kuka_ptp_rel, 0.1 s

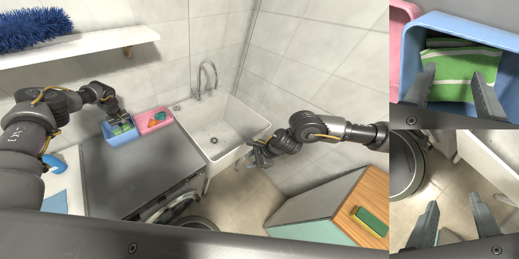R joints 82 49 -101 124 -61 -14 69, 432 -224 436, 10 28 -95, 99 1 11, 40. L joints 84 38 -115 49 -60 12 -34, 628 495 383, 9 3 -100, -65 76 -3, 46. Torso joints 865. Base. Head 5 50. Camera 127 7 1006, 64 6 -77, 9 -100 0

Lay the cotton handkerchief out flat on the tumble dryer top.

L: PTP_REL {A1 0.56, A2 0.68, A3 0.50, A4 1.55, A5 -0.54, A6 -0.41, A7 0.50}
L: GRIP(58.2)
